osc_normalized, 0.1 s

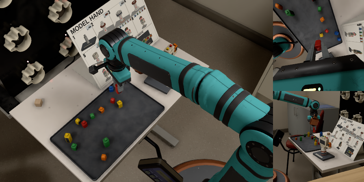R 526 -176 169, 1 1 -100, 87 -50 0, 19. Camera 155 405 1089, 26 -52 -81, -90 -44 -1

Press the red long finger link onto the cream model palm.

[-0.046, -0.133, 0.058, 0.000, -0.003, 0.046, 0.80]
